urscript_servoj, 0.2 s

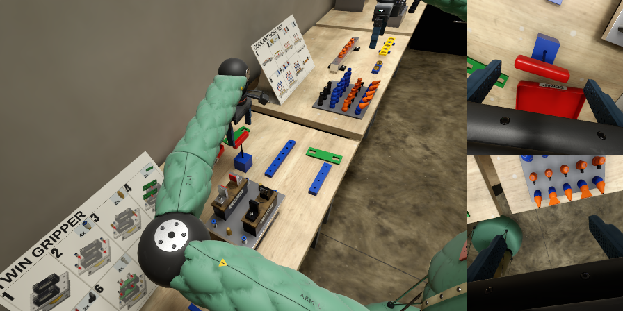R joints 28 99 0 107 -73 114 -161, 513 -671 318, 0 0 -100, 0 -100 0, 110. L joints 102 12 -89 84 -79 94 -103, 787 -153 172, 0 0 -100, -8 100 0, 110. Torso joints 480. Base. Camera 376 408 738, 45 -56 -70, -83 -54 -11
servoj([0.4887, 1.7244, 0.0001, 1.8739, -1.2776, 1.9866, -2.8154]) # right
rq_move(0) # right
servoj([1.7767, 0.2050, -1.5511, 1.4663, -1.3837, 1.6490, -1.7907]) # left
rq_move(0) # left
set_torso([0.480])
set_base([0.000, 0.000, 0.0000])

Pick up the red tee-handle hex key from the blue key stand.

servoj([1.7733, 0.2041, -1.5528, 1.4707, -1.3863, 1.6447, -1.7832]) # left
set_base([0.000, 0.000, -0.0002])
